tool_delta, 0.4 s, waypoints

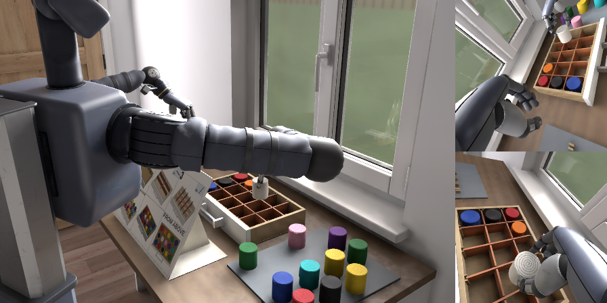R 96 599 1220, -25 97 7, 22 -1 97, 30, tips 15 15 124, 15 76 125, 7 45 63, -10 42 56, -22 41 51. L -171 510 1478, 9 100 -2, -97 9 22, 16, tips 15 -31 125, 24 -62 125, 7 -63 125, -10 -40 66, -21 -39 60. Camera 753, -1 38 93, 100 2 0

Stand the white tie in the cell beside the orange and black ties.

R592596538500500501485t500512498i501488498m500500500r500500500l501499501 L500500500500500500499t500500500i500500500m500499501r500500500l500500500
